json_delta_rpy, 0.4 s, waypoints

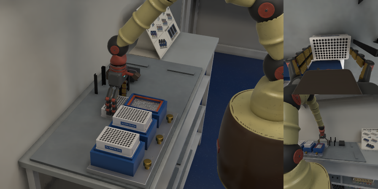R 623 -113 898, 0 0 -100, -25 -97 0, 123. Base. Camera 443 1133 1752, 5 -84 -53, -100 -8 3

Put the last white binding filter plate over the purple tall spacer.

{"arm": {"position": {"x": -7.5, "y": 5.6, "z": 103.5}, "rotation": {"roll": -0.2, "pitch": 0.0, "yaw": -5.3}, "grip": 0.89}, "base": {"forward": 0.0, "left": 0.1, "turn_left": 0.0}}
